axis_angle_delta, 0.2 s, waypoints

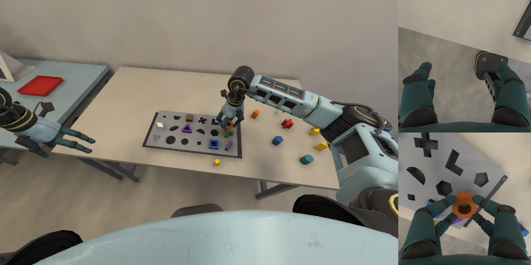R 466 -184 85, 0 -1 -100, 29 -96 0, 26, tips 19 -21 130, 19 21 130, -19 21 130, -19 -22 131. L 378 399 164, 0 0 -100, 0 -100 0, 112, tips 19 66 131, 19 -66 131, -19 -66 131, -19 66 131. Base. Camera 124 -8 561, 55 -7 -83, -13 -99 0

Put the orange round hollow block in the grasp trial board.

right position: -0.7 13.9 -0.1; rotation: 0.92 0.21 0.34 0.3; gripper: 1.2; thumb: 0.0 0.8 -0.2; index: 0.0 -1.4 -0.5; middle: 0.0 -1.4 -0.5; ring: 0.0 1.4 -0.5
left position: 0.0 -0.1 0.0; rotation: -0.39 -0.92 0.06 0.1
base: -0.1 0.0 0.0
